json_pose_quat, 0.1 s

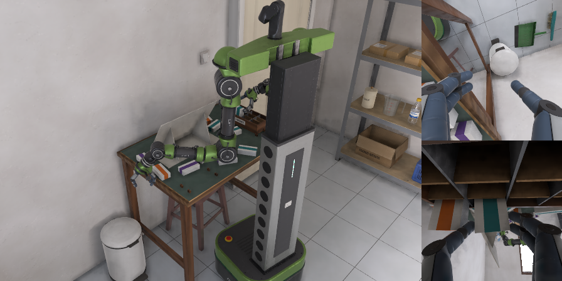R 528 -234 920, -9 80 -60, -98 -17 -8, 55, tips 0 -36 145, 12 36 146, -12 37 147. L 309 596 829, 17 3 -98, 26 96 7, 65, tips 0 42 146, 12 -40 146, -12 -40 147. Base. Camera -1218 1221 2168, 68 -48 -55, -57 -82 0
{"right": {"position": [0.528, -0.234, 0.920], "rotation": [0.315, -0.696, 0.561, 0.320], "gripper": 0.055, "thumb": [0.000, -0.036, 0.145], "index": [0.012, 0.036, 0.146], "middle": [-0.012, 0.037, 0.147]}, "left": {"position": [0.309, 0.596, 0.829], "rotation": [0.085, 0.133, 0.987, 0.026], "gripper": 0.065, "thumb": [0.000, 0.042, 0.146], "index": [0.012, -0.040, 0.146], "middle": [-0.012, -0.040, 0.147]}, "base": [0.000, 0.000, 0.000]}

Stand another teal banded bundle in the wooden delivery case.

{"right": {"position": [0.529, -0.234, 0.926], "gripper": 0.056, "thumb": [0.000, -0.035, 0.145], "index": [0.012, 0.037, 0.146], "middle": [-0.012, 0.036, 0.147]}, "left": {"rotation": [0.085, 0.133, 0.987, 0.025], "gripper": 0.066, "index": [0.012, -0.041, 0.146]}}
